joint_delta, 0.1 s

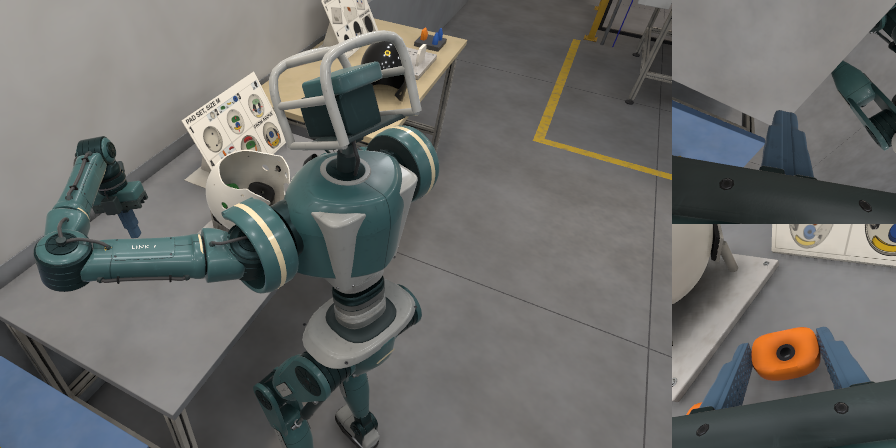R joints 33 52 -52 63 -45 43 -94, 551 -316 60, 52 68 -51, 80 -59 2, 61. L joints 110 65 -104 103 111 -102 -6, 390 323 320, -25 -6 -97, -68 -70 22, 0. Torso joints 425. Base. Camera -532 583 1151, 52 -52 -68, -68 -73 4

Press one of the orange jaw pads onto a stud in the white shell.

R591569415604389485653490 B500500500
